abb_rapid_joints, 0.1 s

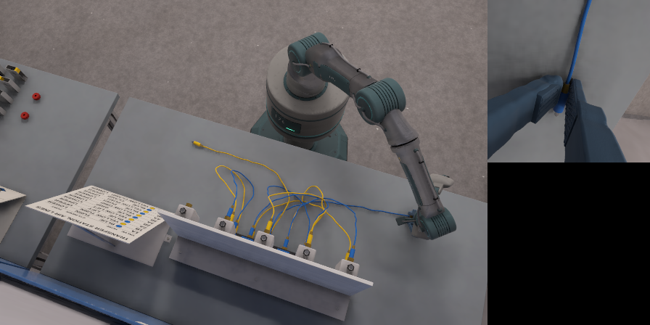R joints -63 53 64 13 78 -54, 267 595 12, -32 -13 -94, -87 -36 34, 10. Torso joints 50. Base. Camera 866 412 1437, -27 -26 -93, -60 80 -5
MoveAbsJ [-63.3,53.4,64.2,13.1,78.1,-53.9], vmax, fine, tool0;
g_MoveTo 9.5;
Set_torso [49.9];
Set_base [0.0,0.0,0.0];

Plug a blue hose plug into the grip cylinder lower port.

MoveAbsJ [-63.1,50.5,64.6,13.0,80.4,-53.6], vmax, fine, tool0;
g_MoveTo 5.3;
Set_base [0.1,-0.2,0.0];
